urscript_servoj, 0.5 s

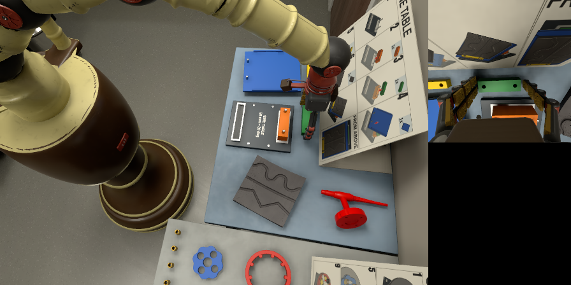R joints -19 53 19 58 0 50 6, 746 244 19, 0 0 -100, 21 -98 0, 108. Torso joints 260. Camera 719 -203 793, -26 34 -91, 93 35 -13
servoj([-0.3276, 0.9262, 0.3354, 1.0036, 0.0028, 0.8687, 0.1106])
rq_move(47)
set_torso([0.260])

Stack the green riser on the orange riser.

servoj([-0.3266, 0.9309, 0.3322, 0.9996, 0.0055, 0.8779, 0.1083])
rq_move(92)
